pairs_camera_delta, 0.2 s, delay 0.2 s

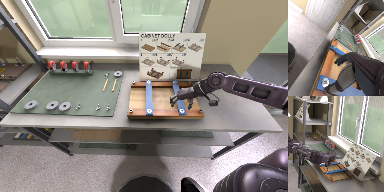R 180 49 570, 0 66 75, -96 -19 18, 67, tips 13 -2 105, 20 77 106, 5 79 105, -8 34 55, -18 33 50. Base. Head -15 49. Camera 554, 0 -66 -75

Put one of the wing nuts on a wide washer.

position x=-103 y=-12 z=+11 rotation rx=+0.1 ry=-1.5 rz=-1.7 grip=-36 thumb thumb_x=+0 thumb_y=+20 thumb_z=+0 index index_x=+0 index_y=-18 index_z=+0 middle middle_x=+0 middle_y=-18 middle_z=+0 little little_x=+0 little_y=+0 little_z=+0 | base forward=+0 left=+0 turn_left=+0.0 | head pan=+0.1 tilt=+0.0
